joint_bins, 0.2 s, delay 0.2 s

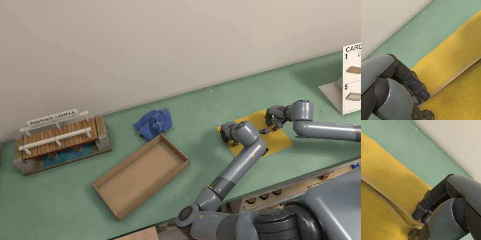R joints 26 50 -48 121 20 -77 64, 538 -138 17, 0 0 -100, 100 1 0, 15, tips 17 29 124, 25 59 125, 6 61 125, -13 53 121. L joints 33 37 -54 115 15 -82 65, 543 53 17, 1 0 -100, -100 6 -1, 14, tips 17 -27 124, 24 -57 125, 6 -57 125, -13 -57 121. Torso joints 653. Camera -50 464 1027, 60 -19 -77, -38 -92 -7

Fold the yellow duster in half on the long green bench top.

128 128 128 128 128 128 128 1 128 131 128 128 125 128 128 127 128 128 128 128 128 128 128 128 128 128 128 0 128 125 128 128 130 127 128 130 128 128 130 128 128
